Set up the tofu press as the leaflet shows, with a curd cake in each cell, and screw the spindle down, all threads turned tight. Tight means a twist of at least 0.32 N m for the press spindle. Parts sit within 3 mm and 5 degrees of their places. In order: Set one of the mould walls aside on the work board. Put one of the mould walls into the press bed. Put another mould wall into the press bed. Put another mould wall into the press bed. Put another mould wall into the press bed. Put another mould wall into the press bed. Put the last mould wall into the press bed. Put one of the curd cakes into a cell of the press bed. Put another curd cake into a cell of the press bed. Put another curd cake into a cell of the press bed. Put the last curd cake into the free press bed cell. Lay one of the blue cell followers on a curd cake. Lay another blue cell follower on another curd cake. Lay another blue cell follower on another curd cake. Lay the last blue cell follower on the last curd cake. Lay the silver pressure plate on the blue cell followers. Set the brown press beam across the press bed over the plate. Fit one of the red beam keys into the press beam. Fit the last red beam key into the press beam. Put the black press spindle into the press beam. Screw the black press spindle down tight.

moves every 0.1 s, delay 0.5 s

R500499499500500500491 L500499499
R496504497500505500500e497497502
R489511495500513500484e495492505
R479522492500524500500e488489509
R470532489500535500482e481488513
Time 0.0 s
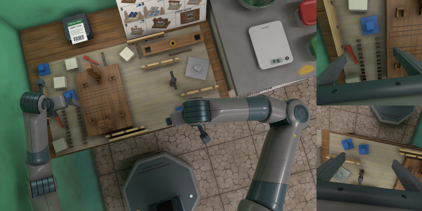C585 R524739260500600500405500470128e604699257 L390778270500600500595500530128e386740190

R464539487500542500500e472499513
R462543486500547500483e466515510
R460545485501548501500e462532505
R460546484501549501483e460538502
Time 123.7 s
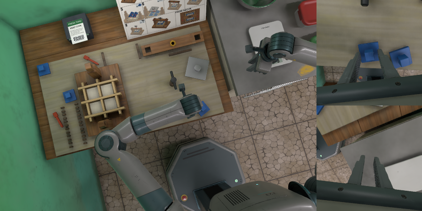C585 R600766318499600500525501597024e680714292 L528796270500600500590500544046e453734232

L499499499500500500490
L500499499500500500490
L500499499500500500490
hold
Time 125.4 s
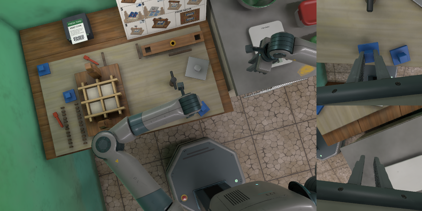C585 R600766318499600500525501597024e680714292 L526788270499600500590500544023e450729231

L431494505500505500500
L431494505500505500500
L430494505500505501500
L431494504501505501500
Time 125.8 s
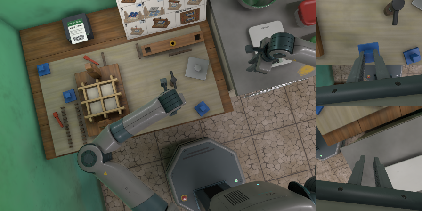C585 R600766318499600500525501597024e680714292 L505778272500600500592500539023e439723220

L431494504501504501500
L432494504501504501500
L434495505500504501500
L439496505500504501500
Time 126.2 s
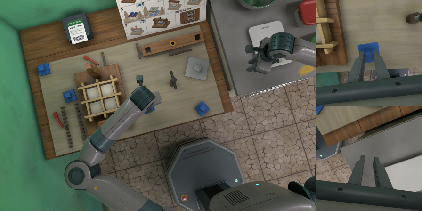C585 R600766318499600500525501597024e680714292 L482776274501600500594499534023e431720207

L455503503500503501500e498496496
L472509502e499500497
L488510500
hold
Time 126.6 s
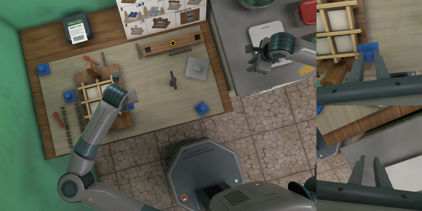C585 R600766318499600500525500597024e680714292 L459774276501600500596499529023e426718198

hold
hold
hold
hold
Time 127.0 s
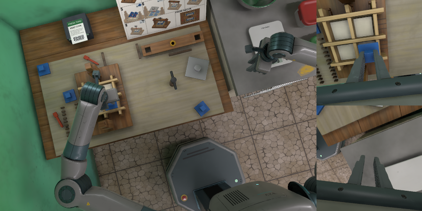C585 R600766318500600500525500597024e680714292 L442775278501600500597499525023e425717194

hold
L502498500
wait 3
L501499499
hold
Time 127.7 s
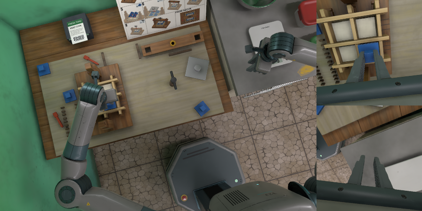C585 R600766318500600500525500597024e680714292 L441777278500600500597500525023e425718194

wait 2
L502500498500501500500
L502501498
L502503498
L501504498
L501504499
L501504499
L501504499
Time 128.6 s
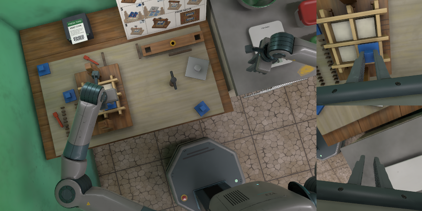C585 R600766318500600500525500597024e680714292 L441777278500600500597500525023e425718194

L501505499
L501505499
L501505499
L501504499
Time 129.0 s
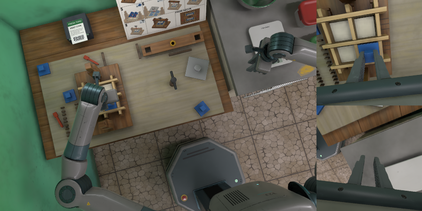C585 R600766318500600500525500597024e680714292 L441778278500600500597500524023e425718194

L501503499
hold
hold
L500501499500500500514
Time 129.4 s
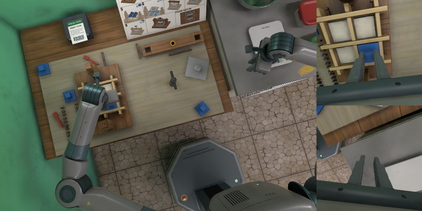C585 R600766318500600500525500597024e680714292 L441780278500600500597500524023e425719194

L500501499500500500513
hold
hold
L501496499
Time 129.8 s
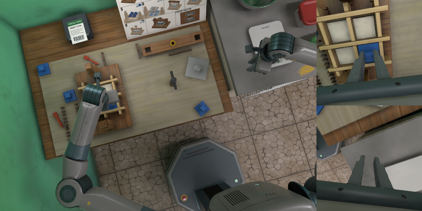C585 R600766318500600500525500597024e680714292 L441782278500600500597500524023e425720194

L502487499
L505475499
L516463499500498500500
L529458499500497500505
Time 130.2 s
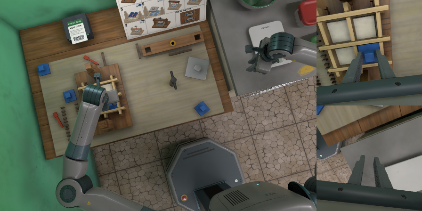C585 R600766318500600500525500597024e680714292 L441782278500600500597500524036e425720194

L546467498500495500500
L557482497500494500503e507494518
L565497496500493499500
L568506496499492499504
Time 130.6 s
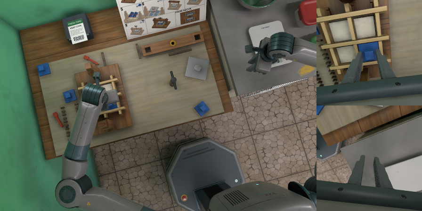C585 R600766318500600500525500597024e680714292 L442778278500600500597500524036e425719194

L568510497499492499500
L569512497499492500500
L568512497500493500500
L568511496500493499500e522508536
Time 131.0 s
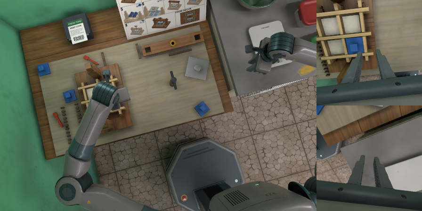C585 R600766318500600500525500597024e680714292 L457768277500600501595500530036e426715198

L568511496500493499500
L568511496500493499503
L568511497500492499500
L568512497500492499503
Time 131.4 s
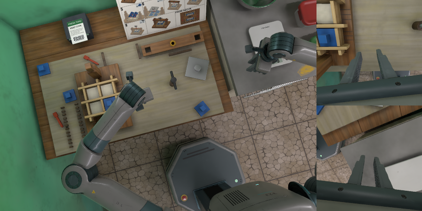C585 R600766318500600500525500597024e680714292 L479772276500600500592500539040e430717206

L569512496500492499500
L568512496500493500500
L568512496500493500500
L567511496500493500500
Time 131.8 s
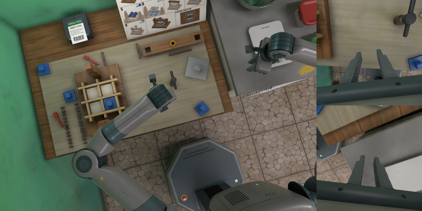C585 R600766318500600500525500597024e680714292 L502776275500600500589500546043e438720218

L565511496500493499500e545510534
L560510496501494499505
L548508497501495499500
L535506497501496499500
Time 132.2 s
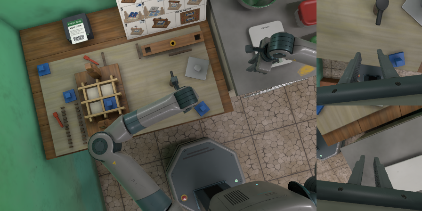C585 R600766318500600500525500597024e680714292 L524780275500600500584500554044e450724232

L519503498500498499497
hold
hold
hold
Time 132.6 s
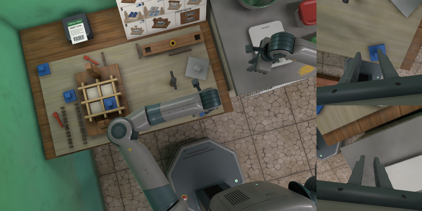C585 R600766318499600500525501597024e680714292 L546784274500600500580500561049e465727244

hold
hold
hold
hold
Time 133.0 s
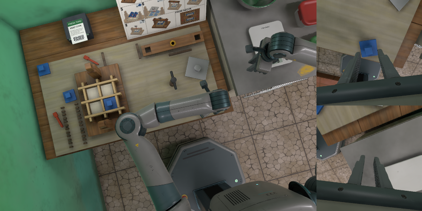C585 R600766318499600500525501597024e680714292 L553785273500600500578500563046e472729248

hold
hold
L498499499
hold
hold
L499499498
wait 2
L499508499
L499516498500499501500
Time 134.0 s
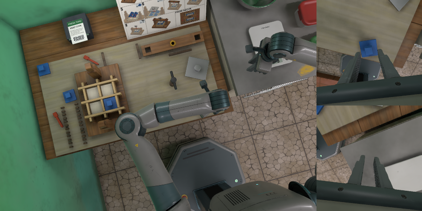C585 R600766318499600500525501597024e680714292 L552785273501600500578500562046e472729248

L498524498
L499526498
L499523499501500500500
L499518499
L500510499
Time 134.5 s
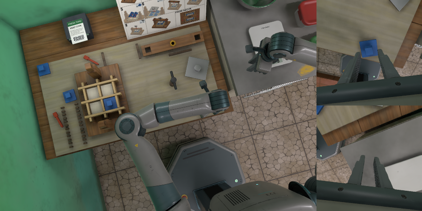C585 R600766318499600500525501597024e680714292 L552786273500600500578500562046e472730248

hold
hold
L499499499500500500460
L499499498500500500460
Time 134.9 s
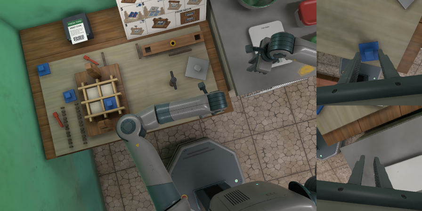C585 R600766318499600500525501597024e680714292 L552795273500600500578500563046e472735247

L499499498500500500471
hold
hold
hold
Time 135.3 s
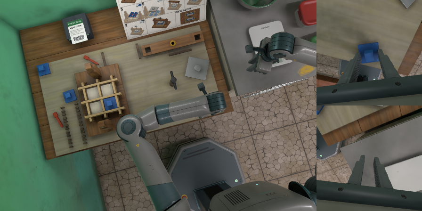C585 R600766318499600500525501597024e680714292 L552797273500600500578500563044e472736246

L493490500500501500500
L483482502500502500500
L465477506500504500500
L449479508500505500500
L437481510500506500500
L432482511500507500500
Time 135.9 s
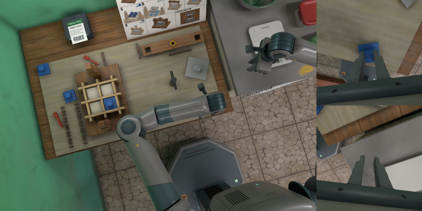C585 R600766318499600500525501597024e680714292 L552797273500600500578500563023e472736246

L430481512500507500500e457481467
L431482511500507500500e461481467
L430482512500507500500
L431482512500508500500
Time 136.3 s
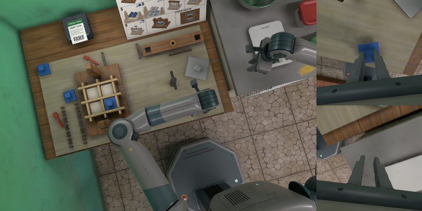C585 R600766318499600500525501597024e680714292 L540790275500600500580500559023e465732243

L430482512500508501500
L430481511500507501500
L431481511500507501500
L431482511500507500500
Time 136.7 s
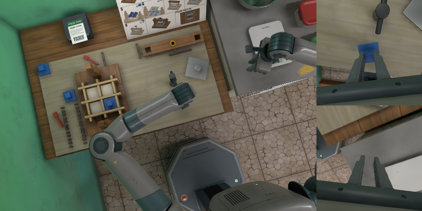C585 R600766318499600500525501597024e680714292 L517784280500600500585500553023e450726232

L431482512501507501500
L431482512501507501500e488486483
L431482512501507501500
L431482511500507501500
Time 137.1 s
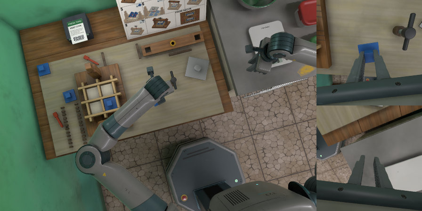C585 R600766318499600500525501597024e680714292 L494778284501600500589500545023e440721221

L431482511500508501500
L432485511500508501500
L439499511501507501500
L449515509501505501500
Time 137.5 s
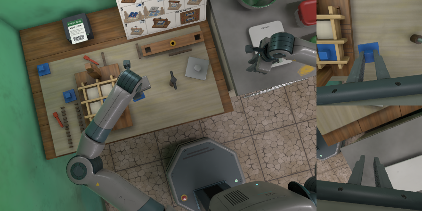C585 R600766318499600500525500597024e680714292 L471773288501600500593499537023e434717213

L466525506501503501500
L482526503
L495518501500501501500
L500509500
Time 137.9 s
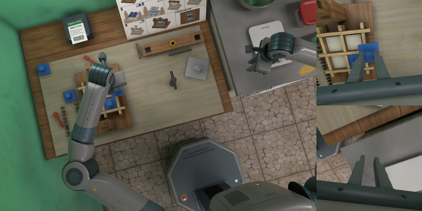C585 R600766318499600500525500597024e680714292 L448768293501600499596499529023e432713210

hold
hold
hold
hold
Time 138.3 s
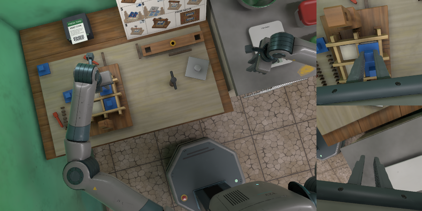C585 R600766318500600500525500597024e680714292 L436775295501600500597499525023e432716210

hold
L502498499
L503498499
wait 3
L501499499
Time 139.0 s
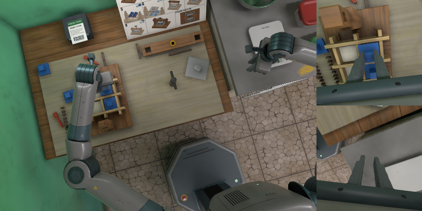C585 R600766318500600500525500597024e680714292 L436777295500600500597500525023e432717210

hold
L502500499500499500500
L502502499e502499504
L502504499
L501504499
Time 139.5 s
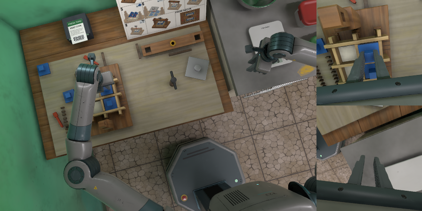C585 R600766318500600500525500597024e680714292 L437777295500600500597500525023e432717210

L500504499
L500504499
L500505499
L501505499
L501505499
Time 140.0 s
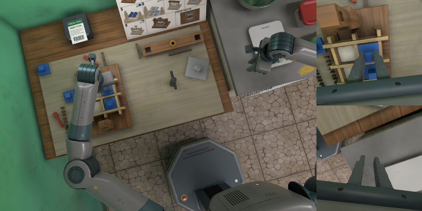C585 R600766318500600500525500597024e680714292 L437778295500600499597500526023e432717210

L501505499
L501504499
hold
hold
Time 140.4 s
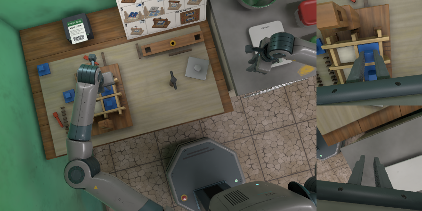C585 R600766318500600500525500597024e680714292 L437780295500600500597500526023e432717210

hold
L501500499500500500515
L501500499500500500513
hold
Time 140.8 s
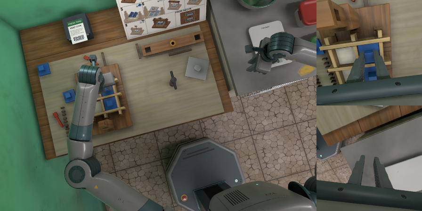C585 R600766318500600500525500597024e680714292 L437782295500600500597500526023e432718210

hold
L501497499
L500488498
L498476497500499500500
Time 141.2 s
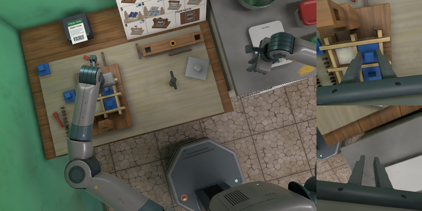C585 R600766318500600500525500597024e680714292 L437782295500600500597500526037e432719210

L491460491500495500505
L484451485500491500504
L474449476500486500500
Re498500501 L466453469500482500503e488478478
L461458465500479500500
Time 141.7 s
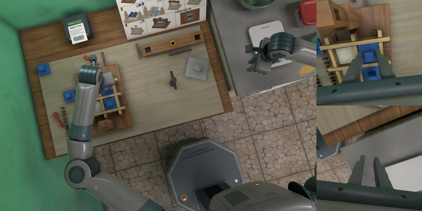C585 R600766318500600500525500597024e680714292 L437780295500600500597500526036e432718210

L458461463500478500500
L459463464500479500500
L462466466500480500503
L470473473499484500500
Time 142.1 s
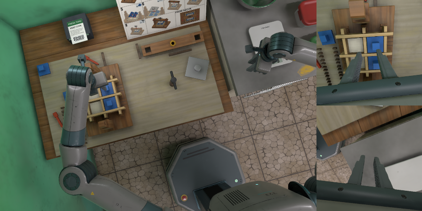C585 R600766318499600500525501597024e680714292 L431765290500600500593500536041e430712206

L479480480499488500500
L489488489
hold
hold
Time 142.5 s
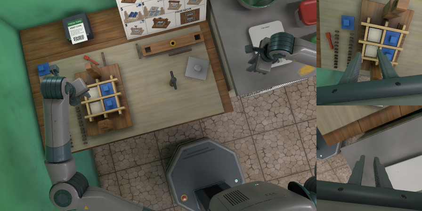C585 R600766318500600500525500597024e680714292 L417752278500600501582499558046e425706196

hold
L501499499 B500501499
B501506492
B503516478
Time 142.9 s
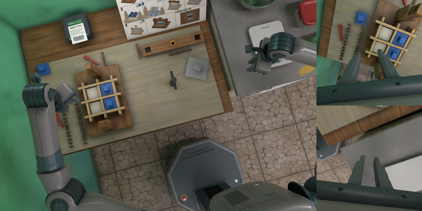C585 R600766318500600500525500597024e680714292 L410746272501600500573499568046e424704192

B506528462
B509538448
B512546438
B513551430
B514554425
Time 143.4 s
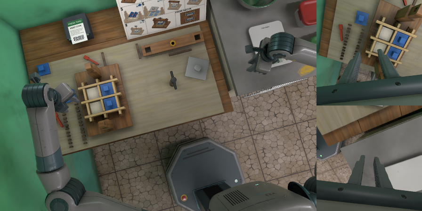C585 R601766317499600500526500597024e680714291 L410746273500600500574500568046e423703192

B514554425
B513551430
B511544438
B509536449
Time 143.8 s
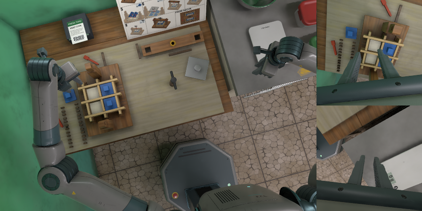C585 R608766313499600500539500592024e683714277 L413746296500600500582500557046e415703214

B506526463
B503515479
hold
hold
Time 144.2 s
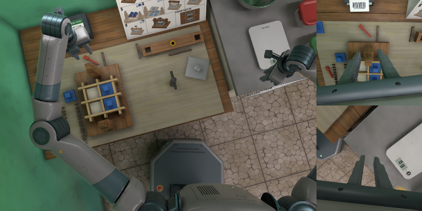C585 R617766306500600500557500582024e683714254 L422746329501600500592500538046e408703248

hold
hold
hold
hold
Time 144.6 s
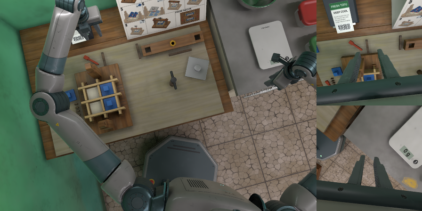C585 R621766301499600500566500575024e682714241 L430747346500600499596500528046e407703267

hold
hold
hold
L491504496
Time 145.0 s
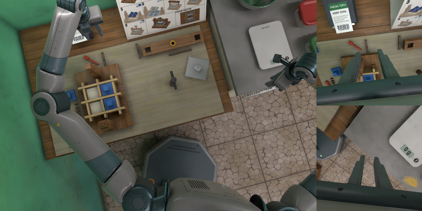C585 R622766300499600500566500575024e682714241 L431746345500600500596500527046e407703267

L479510493
L463517488
L452522484
L444526482
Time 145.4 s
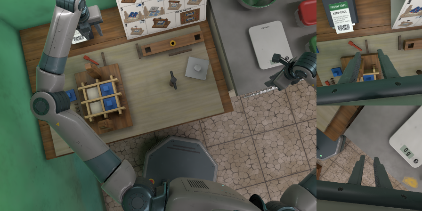C585 R621766300499600500566500575024e681714241 L431746346500600500596500528046e407703267

L441528481
L441528481
L441528481
L441528481
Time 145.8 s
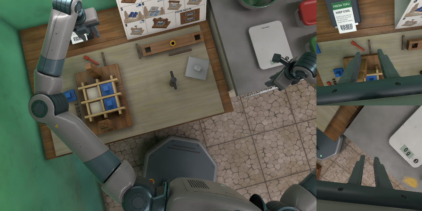C585 R622766300499600500566501575024e681714241 L425749344500600500596500527046e404705264

L440528481e487506481
L440528481e489503483
L440528481e492503486
L441528482e496508491
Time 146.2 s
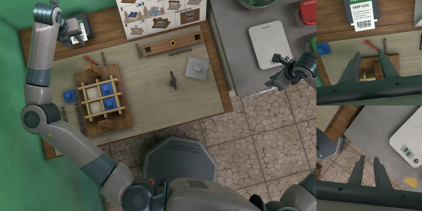C585 R621766300499600500566500575024e681714241 L406758339501600500596499527046e397709256

L441528481e497507495
L443527482e501509499
L447525483e503507503
L458519486
